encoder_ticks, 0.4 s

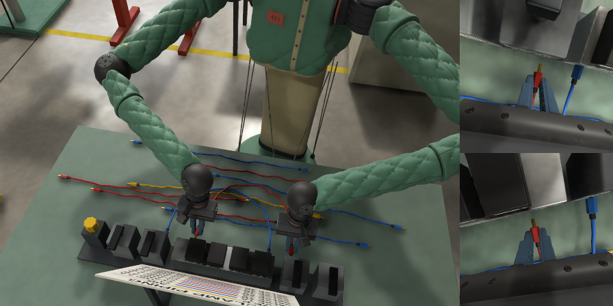R joints 74 28 -87 93 -117 77 -126, 855 -10 926, 25 6 -97, 21 -98 0, 12. L joints 87 51 -105 107 -113 70 -104, 788 273 924, 24 6 -97, 23 -97 -1, 12. Torso joints 759. Base. Camera 1284 293 1991, -55 -25 -79, -41 91 0
2891,2363,1063,3103,720,2928,620,12,3033,2630,855,3268,764,2842,859,12,759,0,0,2048

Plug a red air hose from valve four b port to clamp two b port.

2885,2358,1061,3092,717,2918,610,0,3027,2627,854,3259,761,2834,847,0,758,0,0,2048
